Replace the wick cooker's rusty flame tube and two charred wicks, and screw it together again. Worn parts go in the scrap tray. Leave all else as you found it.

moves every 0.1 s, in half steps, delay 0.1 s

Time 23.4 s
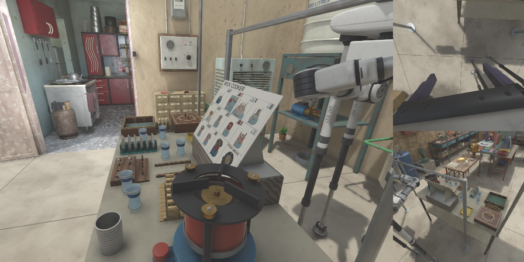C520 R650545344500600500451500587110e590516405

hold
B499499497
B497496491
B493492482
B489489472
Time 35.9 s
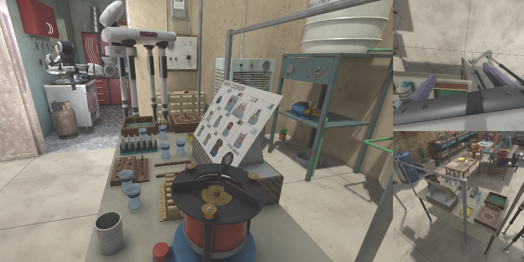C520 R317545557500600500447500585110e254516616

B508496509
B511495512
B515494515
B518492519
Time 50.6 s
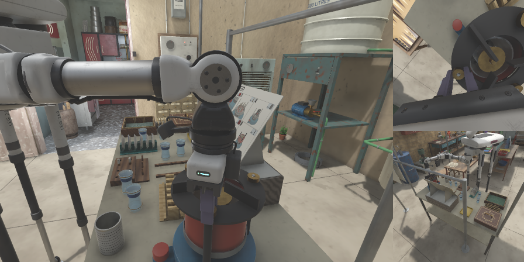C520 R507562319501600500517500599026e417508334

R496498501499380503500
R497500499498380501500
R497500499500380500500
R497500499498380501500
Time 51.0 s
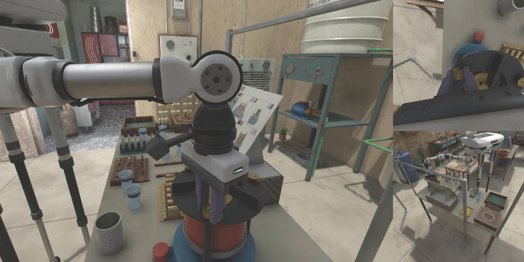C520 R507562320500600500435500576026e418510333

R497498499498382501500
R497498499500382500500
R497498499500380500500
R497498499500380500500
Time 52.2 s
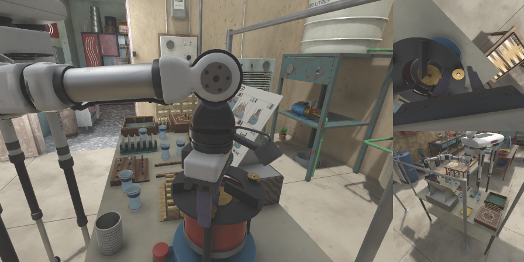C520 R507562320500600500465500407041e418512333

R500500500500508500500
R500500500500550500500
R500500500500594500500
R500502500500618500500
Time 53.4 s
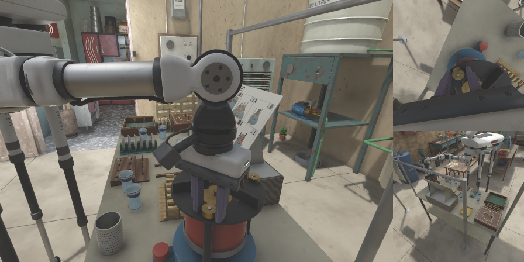C520 R507562320500600500424500565034e418509334

R500500500500622500500e496500499
R500500500499622498500
R500502500500622500500
R500500500500622500500
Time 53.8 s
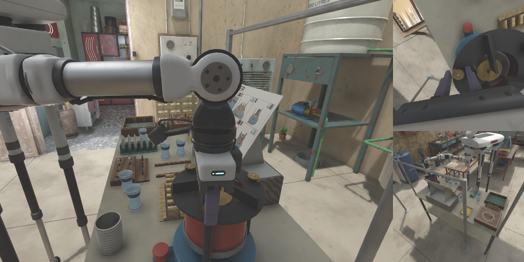C520 R507562319500600500515500599034e418508334

R500500500500622500500
R500500500500622500500
R500500500500622500500
R500500500500622500500
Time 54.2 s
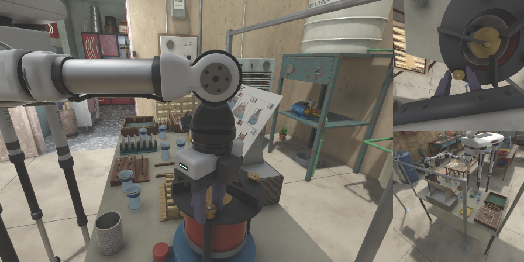C520 R507562319500600500580500559034e418507334

R500500500500622500500
R500500500500622500500
R500498500500622500500
R500498500500622500500
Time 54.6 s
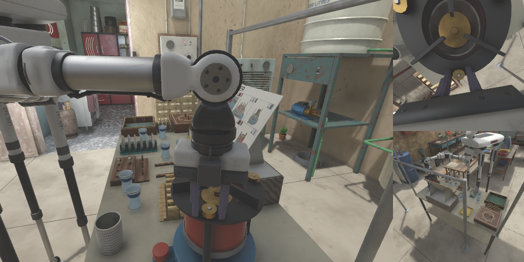C520 R507562319500600500597500474034e418505334

R500500500500614500466
R500500500500572500500
R500500500500528500500
hold
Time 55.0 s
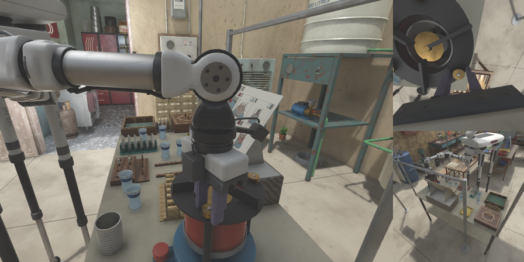C520 R507562320500600500553500415034e418503335

hold
hold
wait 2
R498500501500450500500
R498500501500400500500
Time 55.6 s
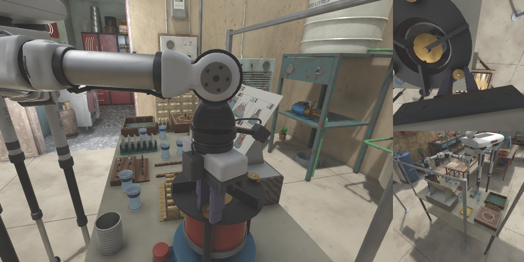C520 R507562320500600499551499414026e418503335

R498500501500378500500
R498500501500378500500
R498500501500378500500
R498500501500376500500
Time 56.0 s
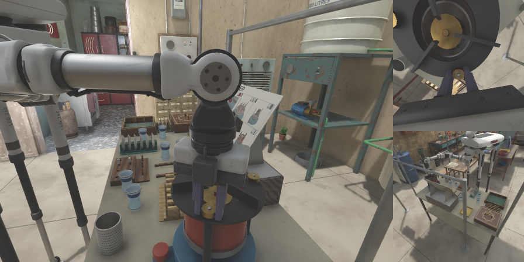C520 R507562319500600500599499487026e418505334

R498500501500376500500
R498502501500376500500
R498502501498376501500
R498502501498376501500
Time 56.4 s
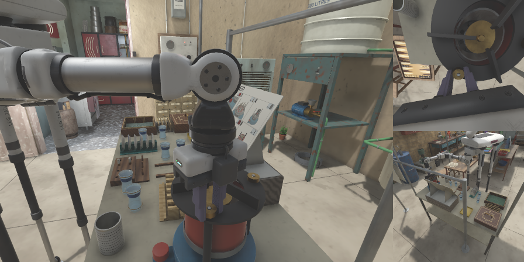C520 R507562319501600500572500570026e418507334

R498502501501378502500
R498502501501378502500
R498502501498376501500
R498500501498376501500
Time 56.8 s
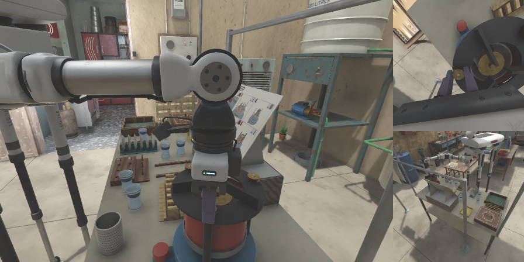C520 R507562319500600500502500600026e418508334

R498500501500376500500
R498500501500376500500
R498500501498376501500
R498502501498378501500
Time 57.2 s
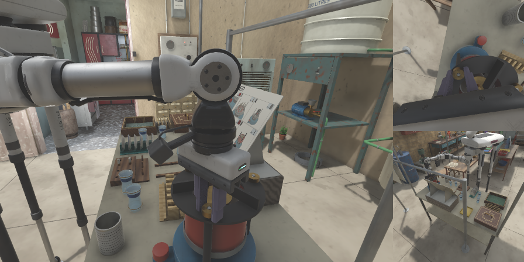C520 R507562319500600500416500555026e418510333

R498502501500378500500
R498502501500376500500
R498500501500376500500
R498500501500376500500
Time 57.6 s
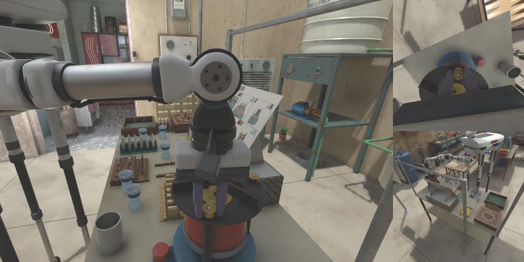C520 R507562320500600500402500480026e418511333

R498500501500376500500
R497500499498386501514
R497500499498428501508
R497500499500472500500
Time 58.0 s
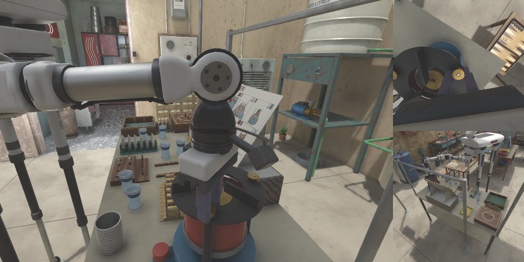C520 R507562320501600500459500409026e418512333

hold
R501502502500506500500
R501502502500550500500
R501500502500594500500
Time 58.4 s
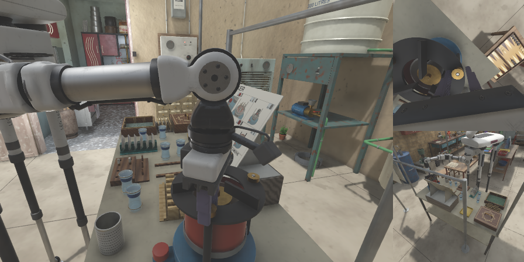C520 R507562319501600500463500407034e418512333

R500498500500618500500
R500500500500622500500
R502500499500622500500
R502500499500622500500
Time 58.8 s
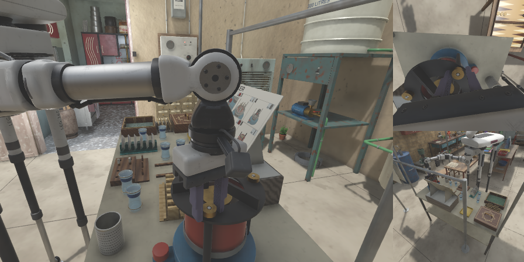C520 R507562320500600500408500460034e418511333

R500500500500622500500
R499500498500622500500
R499500498500622500500e500504500
R500500500500622500500
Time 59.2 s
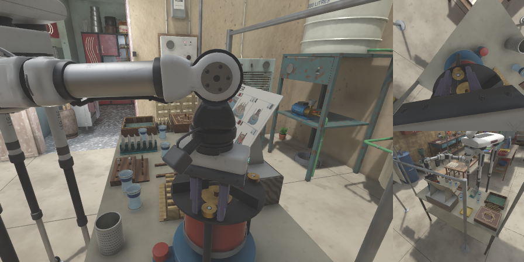C520 R507562319500600500412500547034e418509334

R500500500500622500500
R500500500499622498500
R500500500499622498500
R498500501500622500500
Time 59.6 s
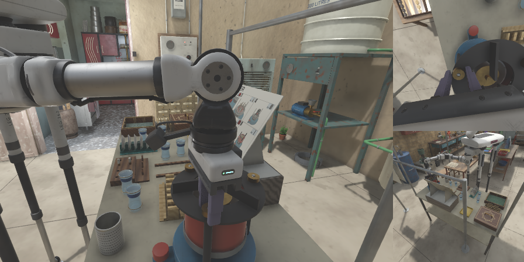C520 R507562319500600500481500598034e418509334

R501500502500622500500
R501500502500622500500
R500498500500622500500
R500498500500622500500
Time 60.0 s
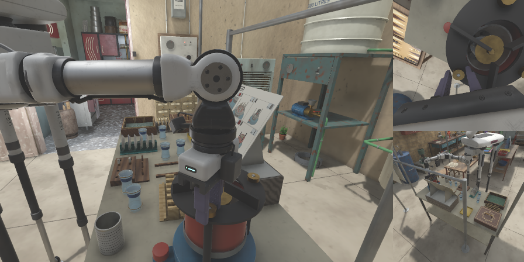C520 R507562320500600500565500576034e418508334

R500500500500622500500
R498502501500622500500
R498500501499622498500
R500498500500622500500
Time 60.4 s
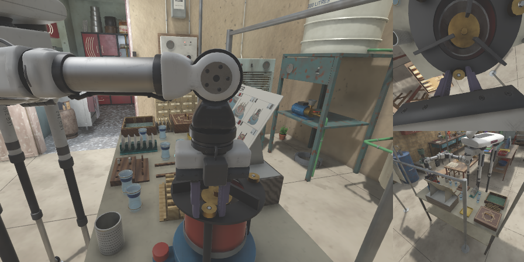C520 R507562320500600500600500496034e418506334

R500498500500622500500
R500500500500614500466
R499502498500572500500
R500500500500528500500
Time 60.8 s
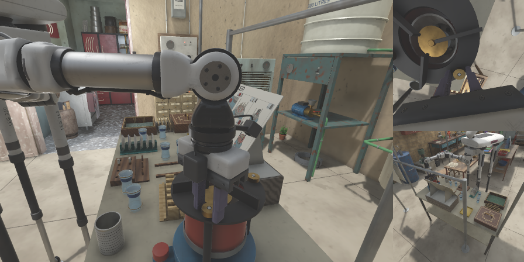C520 R507562320500600499555500417034e418503335

hold
hold
hold
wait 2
R501500502502450499500
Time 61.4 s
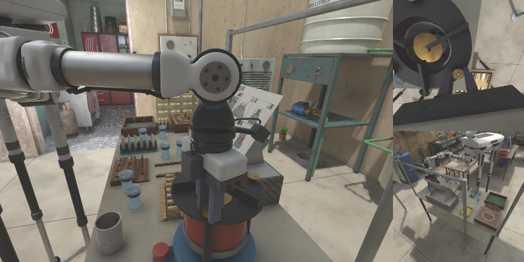C520 R507562319500600499551499414025e418503335

R501500502500400500500
R501500502500378500500
R501500504500376500500
R499500504500376500500
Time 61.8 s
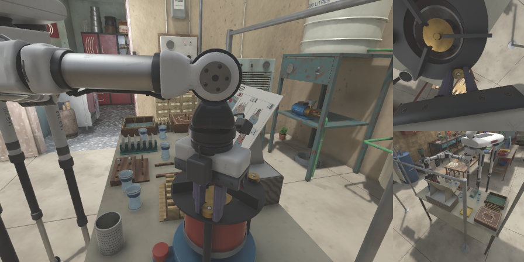C520 R507562319500600500589500454024e418505334

R499500504501374502500
R499498503501374502500
R497498503500376500500
R497500503500376500500
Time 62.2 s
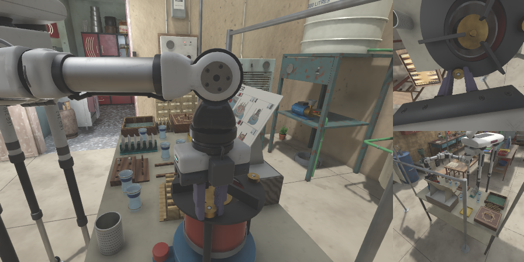C520 R507562319500600500586500551024e418507334

R497500503501376502500
R497500503501376502500
R495500504501374502500
R496498501499374503500
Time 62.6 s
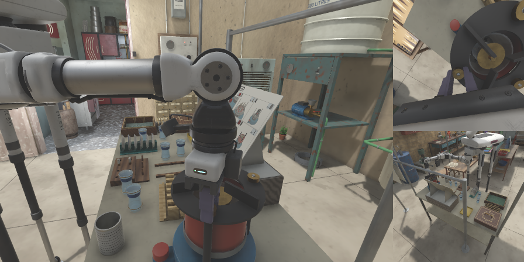C520 R508562319501600500525500597024e418508334

R496498501499376503500
R496498499500376500500
R496498499500376500500
R496498499498376501500
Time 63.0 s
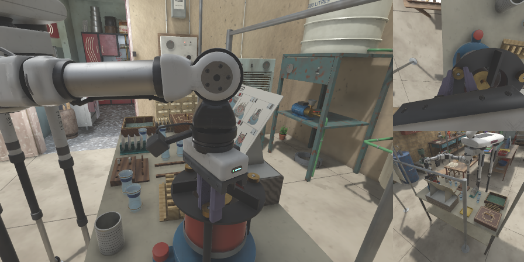C520 R508562320501600500439500579024e418510333

R497500499498376501500
R497500499498376501500
R497500499498376501500
R497498499498376501500
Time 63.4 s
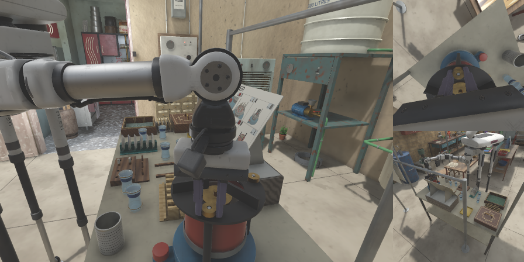C520 R507562320500600500400500502024e418511333

R499498498498376501500
R499498498500378500500
R499498498500386500514
R499498498498428501510
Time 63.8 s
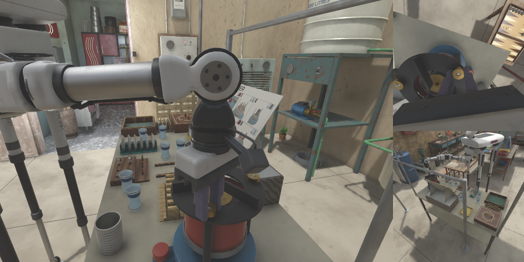C520 R507562320500600500445500416024e418512333

hold
R500500500500496500500
R501500502500508500500
R501502502500550500500
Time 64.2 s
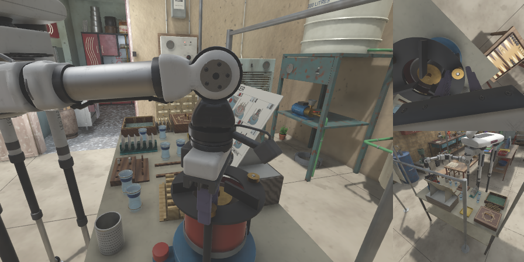C520 R507561319500600500464500407034e418512333

R501502502500594500500
R500500500500618500500
R500500500500622500500
R500500500499622498500
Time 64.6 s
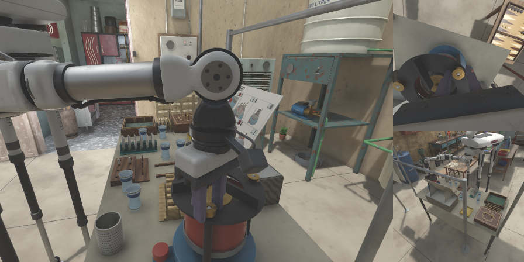C520 R507562320500600500419500441034e418511333

R502500499499622498500
R500500500500622500500
R501500502502622499500
R500500500500622500500
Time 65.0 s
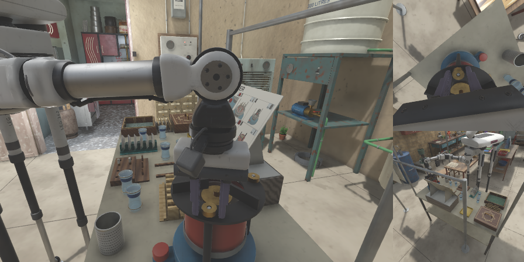C520 R507562320500600500407500537034e418510334

R499500498500622500500
R500500500500622500500e496504499
R498500501500622500500
R498500501500622500500
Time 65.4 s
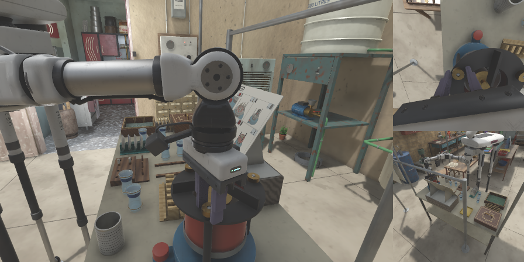C520 R507562320500600500460500592034e418509334

R500500500500622500500
R500500500500622500500
R500500500500622500500
R500500500500622500500
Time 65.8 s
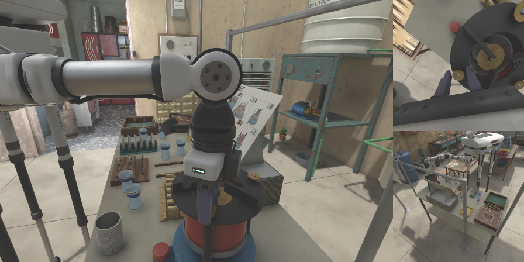C520 R507562320500600500547500588034e418508334

R502498499500622500500
R502498499500622500500
R500500500500622500500
R500500500500622500500
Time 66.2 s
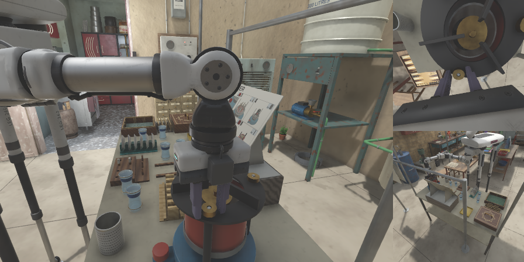C520 R507562320500600500598500519034e418507334

R500500500500622500500
R500500500500622500500
R498500501500614500466
R500500500500572500500
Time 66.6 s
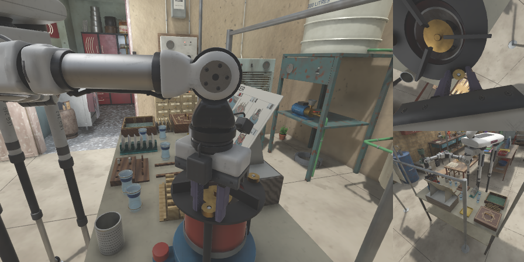C520 R507562320500600500576500435034e418504335

R500500500500528500500
hold
hold
hold
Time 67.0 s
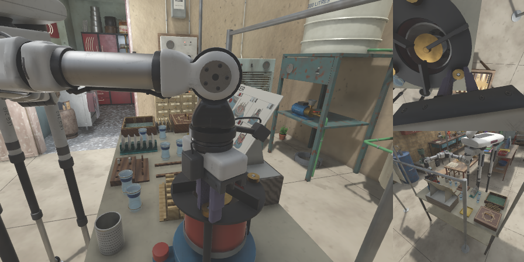C520 R507562319500600500551499414025e418503335

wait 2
R498500501500450500500
R500500500500400500500
R500500500500378500500
R500500500500376500500
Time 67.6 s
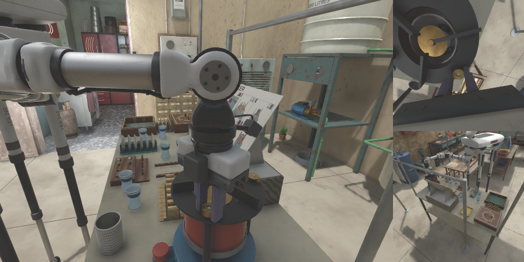C520 R507562319500600500577500436025e418504335

R500500500500376500500
R498500501498378501500
R498500501498378501500
R500500500500378500500
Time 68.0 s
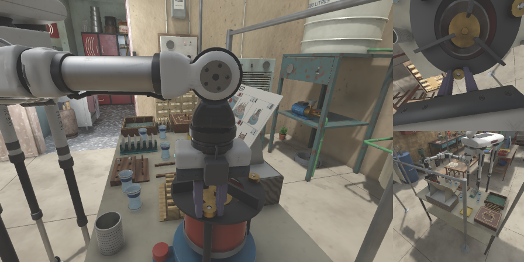C520 R507562319500600500595500532024e418507334

R500500500500378500500
R500500500500378500500
R500500500500378500500
R500500500500378500500
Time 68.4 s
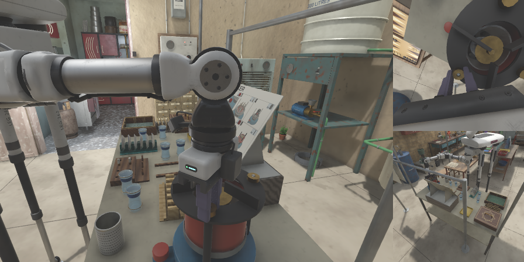C520 R507562319500600500545500589024e418508334

R500500500500378500500
R500500500498378501500
R500498500498378501500
R500498500500376500500
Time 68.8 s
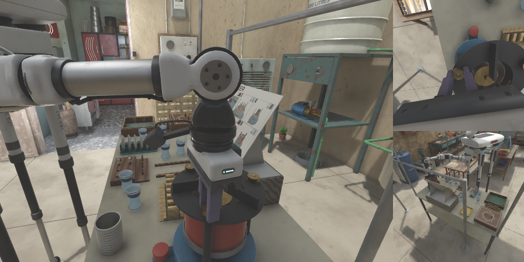C520 R507561319500600500458500591024e418509334

R500498500500376500500
R498498501500378500500
R498498501500378500500
R498498501500378500500
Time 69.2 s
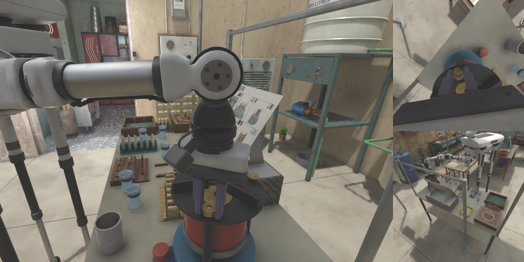C520 R507561319500600500401500512024e418511333

R498500501500378500500
R498500501500378500500
R498500501500378500500
R496500501500386500514
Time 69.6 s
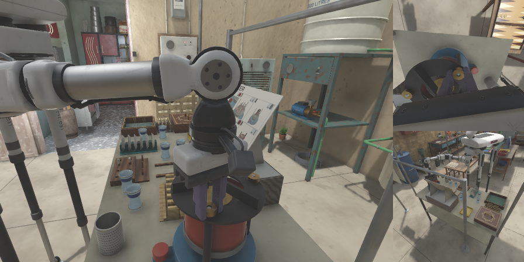C520 R507561320500600500421500439024e418511333

R496500501500428500510
R496500501500472500500
hold
hold
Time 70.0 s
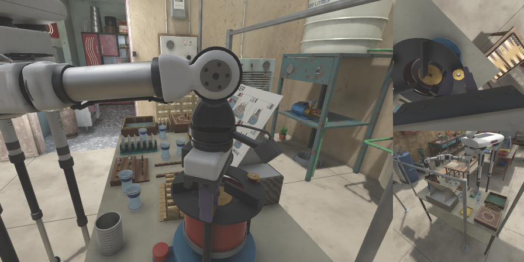C520 R507561320501600500465500406024e418512333

hold
R502500499501508502500
R502500499501546502500
R500500500500588500500
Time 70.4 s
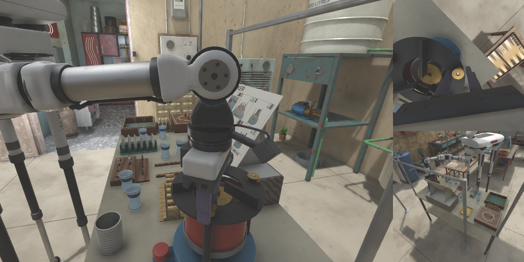C520 R507561320500600500459500409034e418512333

R500500500500610500500
R500500500500614500500
R500500500500614500500
R500500500500614500500
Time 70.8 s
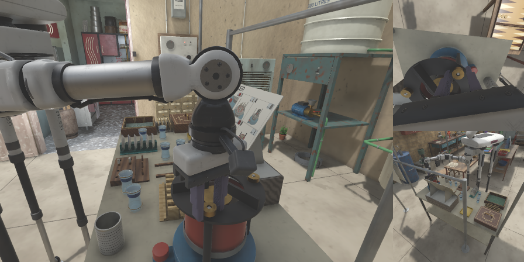C520 R507561320500600500411500455034e418511333

R500498500500614500500
R500498500500614500500
R500500500500614500500
R500502500500614500500
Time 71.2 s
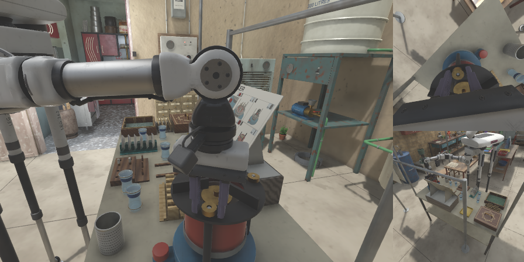C520 R507561320500600500407500536034e418510333

R500502500500614500500
R500500500500614500500e500500500
R500500500500614500500
R500500500500614500500
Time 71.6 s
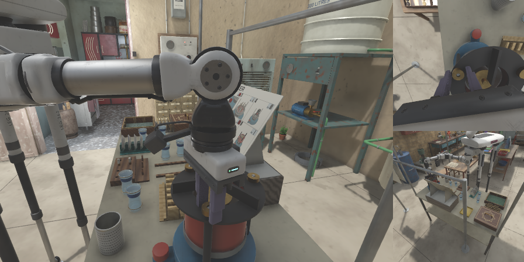C520 R507561319500600500465500594034e418509334

R502498499500614500500
R502498499500612500500
R500500500500612500500
R500500500500614500500
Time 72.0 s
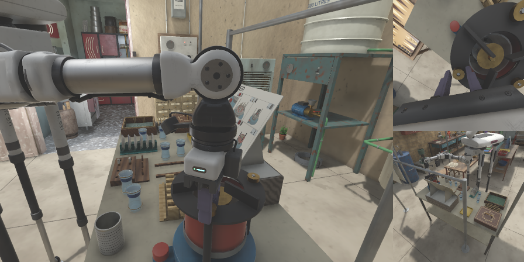C520 R507561319500600500546500589034e418508334

R500500500500614500500
R500500500500614500500
R498500501500614500500
R497500499500606500466
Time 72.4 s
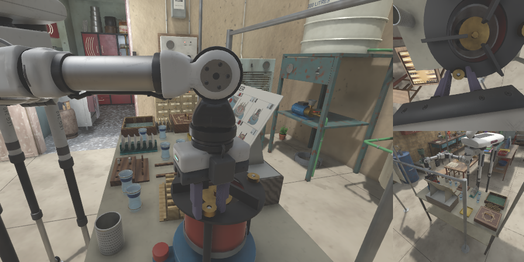C520 R507561319500600500597500526034e418506334

R499500498500568500500
R500500500
hold
hold
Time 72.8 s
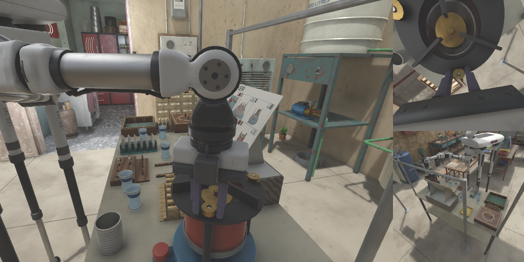C520 R507561319501600500597499475026e418505334

hold
hold
hold
R498500501500454500500
R498500501500408500500
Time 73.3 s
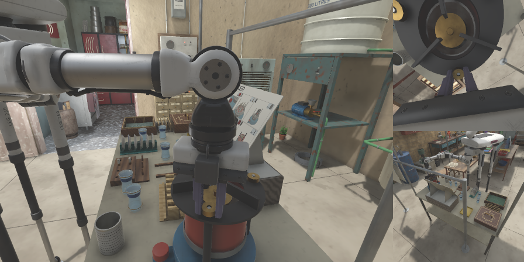C520 R507561319501600500599499487024e418505334

R498500501500386500500
R498500501498384501500
R498500501498384501500
R498500501500384500500
